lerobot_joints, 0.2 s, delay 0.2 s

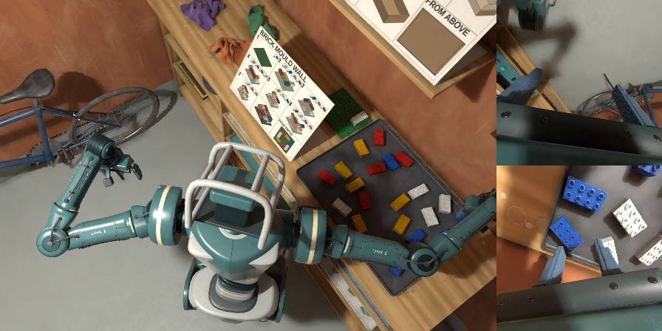R joints 115 101 -89 59 72 -109 -33, 206 -753 82, 1 0 -100, 20 98 0, 46. L joints 89 115 -62 135 110 -109 23, 200 424 117, 0 0 -100, 0 100 0, 110. Torso joints 256. Base. Camera -269 -72 1320, 42 5 -91, 13 -99 0
{"right_j1.pos": 115.2, "right_j2.pos": 100.6, "right_j3.pos": -88.5, "right_j4.pos": 58.8, "right_j5.pos": 72.1, "right_j6.pos": -109.2, "right_j7.pos": -33.3, "right_grip.pos": 41, "left_j1.pos": 89.2, "left_j2.pos": 115.5, "left_j3.pos": -61.6, "left_j4.pos": 134.9, "left_j5.pos": 110.4, "left_j6.pos": -108.7, "left_j7.pos": 22.9, "left_grip.pos": 100, "t1.pos": 255.5, "forward.pos": 0.0, "left.pos": 0.0, "turn_left.pos": 0.0}

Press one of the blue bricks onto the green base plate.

{"right_j1.pos": 113.8, "right_j2.pos": 100.8, "right_j3.pos": -87.8, "right_j4.pos": 53.7, "right_j5.pos": 70.4, "right_j6.pos": -107.2, "right_j7.pos": -43.0, "right_grip.pos": 41, "left_j1.pos": 89.2, "left_j2.pos": 115.5, "left_j3.pos": -61.7, "left_j4.pos": 134.9, "left_j5.pos": 110.4, "left_j6.pos": -108.7, "left_j7.pos": 22.9, "left_grip.pos": 100, "t1.pos": 255.5, "forward.pos": 0.0, "left.pos": 0.0, "turn_left.pos": 0.0}
